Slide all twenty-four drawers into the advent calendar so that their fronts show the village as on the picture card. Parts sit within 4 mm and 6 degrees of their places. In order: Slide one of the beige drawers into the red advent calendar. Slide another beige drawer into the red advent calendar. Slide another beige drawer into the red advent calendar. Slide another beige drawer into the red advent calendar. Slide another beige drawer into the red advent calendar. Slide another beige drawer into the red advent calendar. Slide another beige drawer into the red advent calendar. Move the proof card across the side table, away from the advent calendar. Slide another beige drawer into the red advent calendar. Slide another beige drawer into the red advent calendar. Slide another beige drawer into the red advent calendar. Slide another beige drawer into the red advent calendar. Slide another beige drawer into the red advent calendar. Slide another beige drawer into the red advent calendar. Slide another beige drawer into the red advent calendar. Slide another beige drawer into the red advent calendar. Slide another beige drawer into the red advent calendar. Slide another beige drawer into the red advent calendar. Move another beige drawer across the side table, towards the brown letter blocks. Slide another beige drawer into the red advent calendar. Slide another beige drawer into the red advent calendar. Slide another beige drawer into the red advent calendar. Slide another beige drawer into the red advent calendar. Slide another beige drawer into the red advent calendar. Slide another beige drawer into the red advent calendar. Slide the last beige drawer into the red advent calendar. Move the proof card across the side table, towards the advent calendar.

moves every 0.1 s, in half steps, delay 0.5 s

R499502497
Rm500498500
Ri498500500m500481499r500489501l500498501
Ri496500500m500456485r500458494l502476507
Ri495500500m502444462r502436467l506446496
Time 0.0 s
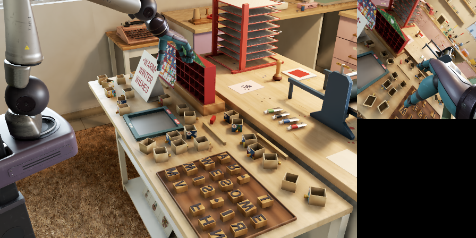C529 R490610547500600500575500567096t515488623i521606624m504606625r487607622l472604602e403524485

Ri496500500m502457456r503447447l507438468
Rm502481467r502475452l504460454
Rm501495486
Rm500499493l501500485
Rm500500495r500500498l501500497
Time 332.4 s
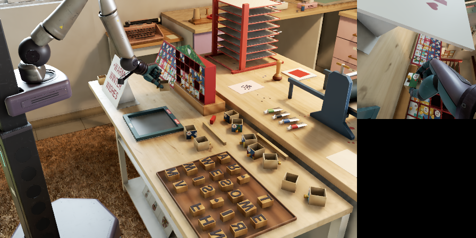C529 R472674653569572511483501599025t515519624i515573625m506545563r490543556l478542551e423555598

R528506532
R530504524500492500500
R528504519
R523500516
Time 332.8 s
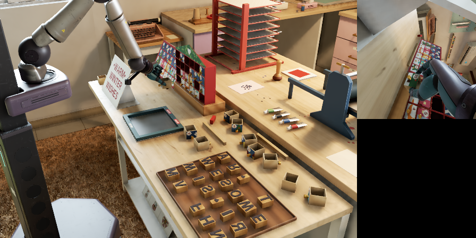C529 R474675662565572524465500594025t515519624i515573625m506545563r490543556l478542551e427560595

R513500509
R504502505
R500502500
hold
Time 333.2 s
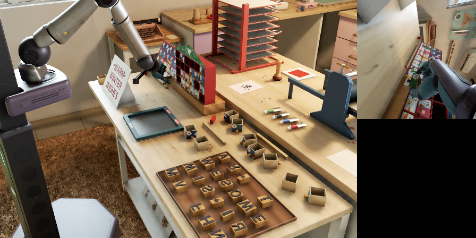C529 R479676667563572529458500591025t515519624i515573625m506545563r490543556l478542551e430564596

hold
R504504500503500499500
R510506503
hold
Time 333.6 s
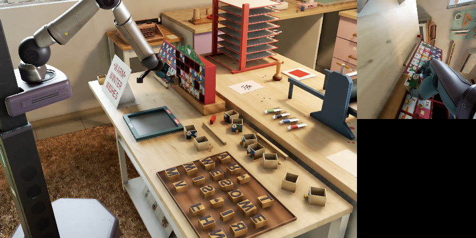C529 R481676669563572529458500591025t515519624i515573625m506545563r490543556l478542551e430564597

hold
hold
hold
R502500501502502501500
R504500502501504503500
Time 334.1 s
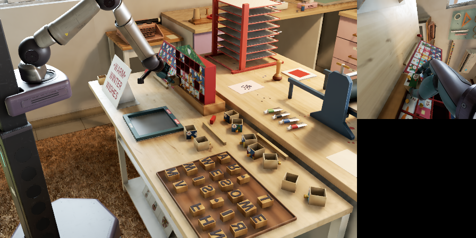C529 R483677669563571530458499591025t515519624i515573625m506545563r490543556l478542551e431566597

hold
R501500503
R504500502
R507502504
R512502504
R515502505
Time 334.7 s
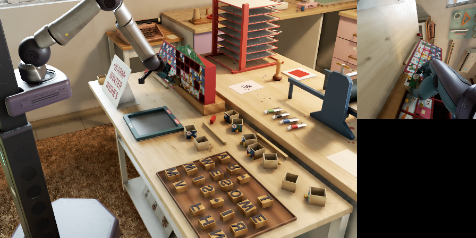C529 R483677670563572530459499591025t515519624i515573625m506545563r490543556l478542551e431566597

R517502506
R517502506
R518500509
R516498508
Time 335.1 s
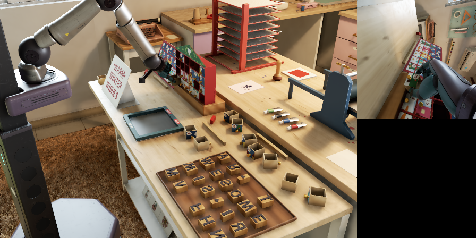C529 R484677670563572529459499591025t515519624i515573625m506545563r490543556l478542551e431566598

R511498505t501510499i502488498
hold
hold
hold
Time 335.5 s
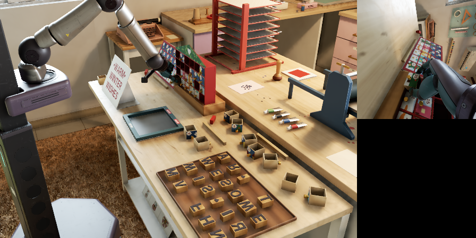C529 R487677672563572529459499591024t514519624i515573625m506545563r490543556l478542551e432568599

hold
hold
hold
R499502497
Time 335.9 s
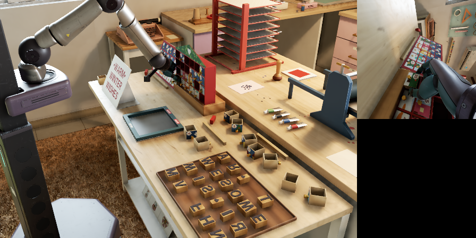C529 R489676673563572529459499591025t515519624i516573625m506545563r490543556l478542551e432568599

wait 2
Rt500505499i500494499
Rt500499500i500499500
Rt500498500i500502500
R498502499t500496500i500504500
Rt500494500i500506500m500499503r500499502l500499501
Rt500496500i500506500m500499506r500497503l501497503
Ri499503500r500498506l501498505
Rm500500506r500499504
R491502495502500496500m500500506r500500503l500500502
R479504489506500488500m500500505r500500502l500500502
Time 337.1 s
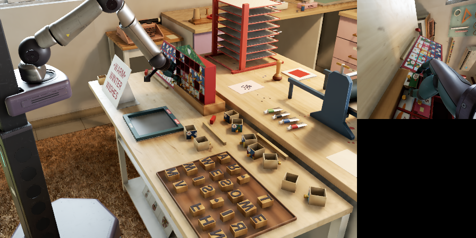C529 R490676672563572529459499591029t515517624i516577626m506545563r490543556l478542551e432568599

R468508484510500480500r500500502e502492465
R464510482513500475500r500500502
R471508485511500479500m500500501r500500502l500500502
R482506491507500486500r500500502
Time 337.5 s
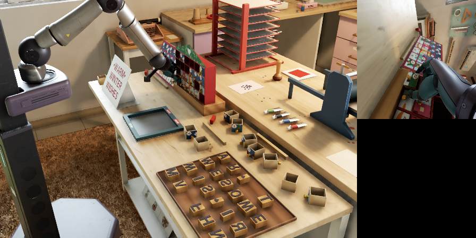C529 R490676672563572529459499591034t515513624i515581626m506543570r490540561l479539556e432568599

Rr500500502l500500502
hold
Rt500502500i500498500
R496502498t501507499i501493499m500500498r500500499l501500499
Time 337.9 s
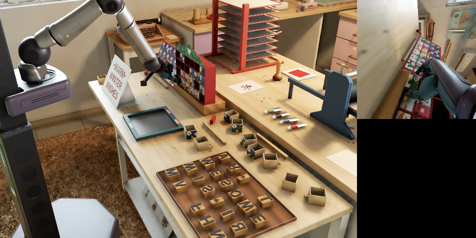C529 R485677670570563533459498591034t515513624i515581626m506543574r490540564l479539557e433569595

Rt500502500i500498500m500501500r500500501l501500500
Rt501506500i501494500m500500499r500500499l500500499
Rt500499500i500501500m500500501r500500501l500500501
Rt500510500i500488500
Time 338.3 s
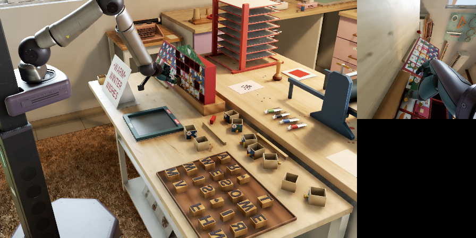C529 R484677670573559534459498591034t515513624i515581626m506543574r490540566l478539559e433570595

R500502500t500511500i500488500
R502502501
Rt500503500
Rt500503500
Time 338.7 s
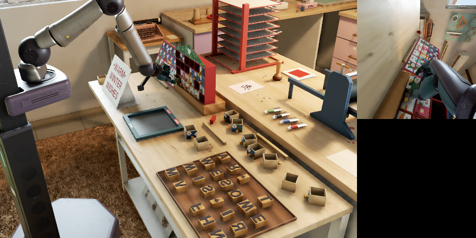C529 R484677670573559534459498591026t515518624i515575625m506544574r490540565l479539559e433570595

Rt500501499i500497499
Rt500506499i501493498m500500498r500500498l500500498
Rt500501500i500498500m499500500r500500499l500500499
R502502501t500504499i500496499m500500499l500500499
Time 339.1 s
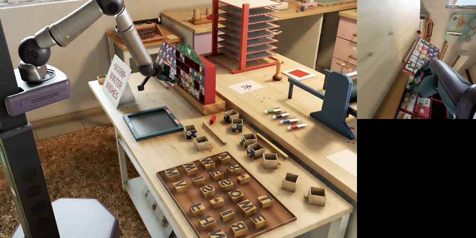C529 R484677670573559534459498591010t516529624i516564626m506543574r490540566l479539560e434570595

R507502504t499497501i499504501m500500501r500500501l500500501
R512502506t499499501
R518500509
R520500510
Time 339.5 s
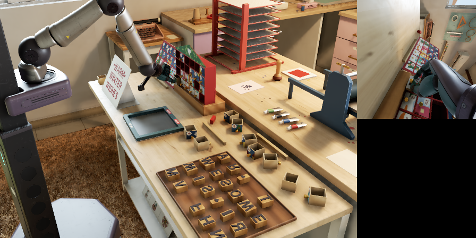C529 R484677670573559534459498591004t516532623i516558624m506544573r490540565l479539559e434570595

R521502508
R517502506
R511502505
R507500504
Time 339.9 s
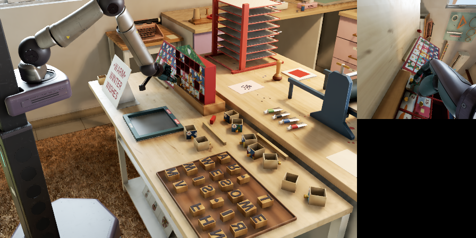C529 R486677671573559534459498591007t515531624i515561625m506544574r490540566l479539560e434571595

Ri500501500
hold
hold
hold
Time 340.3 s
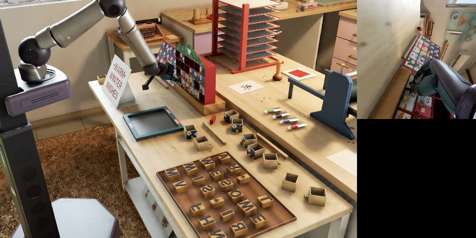C529 R489678672573559534459498591007t515531625i515562625m506544574r490540566l479539560e435572596

R489500495t500498500i499503501
R479496489t500493499i499506500
R466492483t500493500i499506500
R460484477t500496500i500504500
R459478470t500493500i500508500e474452476
R460470464t500495500i500506500
